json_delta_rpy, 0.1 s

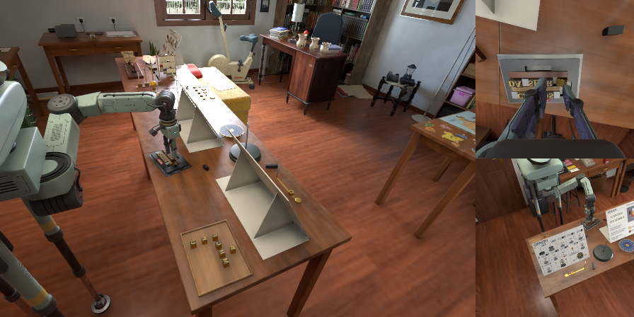R 613 257 76, 1 0 -100, 23 -97 0, 28. Base. Camera 457 -680 746, 37 71 -60, 90 -42 6

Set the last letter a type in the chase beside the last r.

{"arm": {"position": {"x": 1.0, "y": 9.1, "z": 1.0}, "rotation": {"roll": 0.0, "pitch": -0.1, "yaw": -2.7}, "grip": 0.45}}
